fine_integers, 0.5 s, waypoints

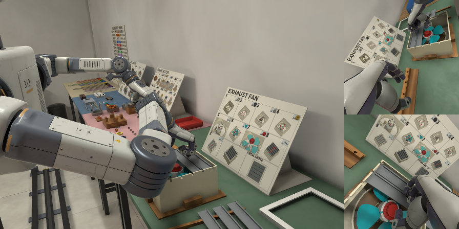R 504 125 912, -8 -3 -100, 97 24 -8, 24, tips 16 20 107, 17 74 108, 6 44 74, -10 40 66, -22 40 59. L 420 421 1000, 0 0 -100, -77 64 0, 42, tips 15 -19 124, 23 -76 125, 6 -75 125, -10 -40 66, -21 -39 59. Base. Camera 353 -762 1346, 14 95 -29, 98 -17 -8
50387,12455,91164,-19102,-24362,1052,2410,1645,1985,10651,1652,7411,10770,615,4378,7391,-978,4046,6597,-2164,3955,5945,42020,42058,100013,-13283,28447,-14,4190,1488,-1856,12397,2336,-7561,12528,614,-7531,12528,-980,-3981,6566,-2143,-3935,5945,0,0,0

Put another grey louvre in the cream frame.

50263,12455,93239,-19099,-24362,1048,2416,1641,1993,10646,1584,7509,10857,616,4388,7395,-980,4046,6605,-2146,3959,5954,41917,42027,100061,-13281,28442,-16,4201,1513,-1859,12400,2352,-7632,12517,622,-7514,12509,-983,-3972,6564,-2121,-3939,5952,-5,28,4
